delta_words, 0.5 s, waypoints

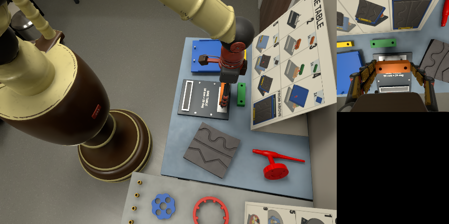R 112 708 390, 0 100 0, -18 0 -98, 95. Camera 793, -12 91 41, 99 13 0

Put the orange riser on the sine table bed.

R down 8 away 1 tipaway 1 ccw 1 close 11
